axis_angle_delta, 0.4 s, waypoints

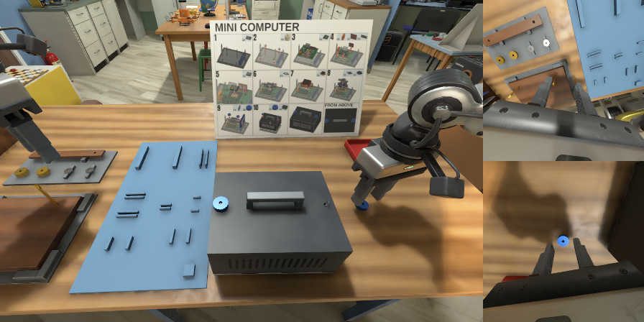R 338 -283 34, 0 0 -100, -18 98 0, 38. L 409 300 147, -1 0 -100, -57 -82 0, 44. Base. Head -6 45. Camera 121 -8 371, 71 -7 -70, -10 -100 0

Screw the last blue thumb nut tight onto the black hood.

right position: 0.0 -0.1 -2.4; rotation: 0.00 -0.01 1.00 0.5
left position: 0.0 0.0 0.0
